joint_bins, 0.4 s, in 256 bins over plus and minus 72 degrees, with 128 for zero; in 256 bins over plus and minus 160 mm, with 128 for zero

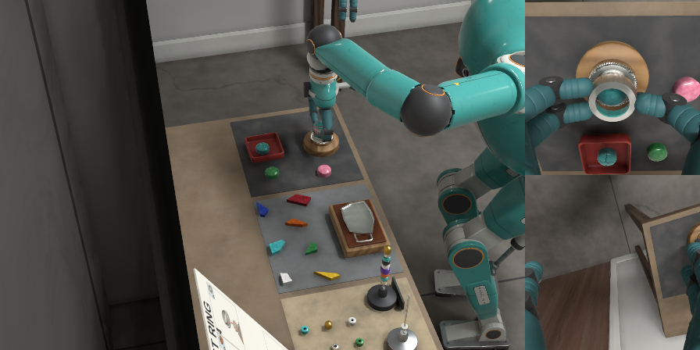R joints 140 43 -58 86 114 -116 -7, 439 -17 243, 0 0 -100, 0 100 0, 126, tips 0 -75 146, 12 74 147, -12 74 147. L joints 131 78 -90 109 -72 86 159, 492 217 46, -1 0 -100, -19 98 0, 32, tips 0 26 129, 12 -23 130, -12 -24 130. Torso joints 350. Camera 535 1715 1305, 4 -73 -68, -100 -4 -2

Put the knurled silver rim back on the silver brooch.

128 128 128 128 128 128 128 255 128 128 128 128 128 128 128 128 128 127 128 128 129 127 127 129 36 128 128 128 128 128 128 128 128 128 128
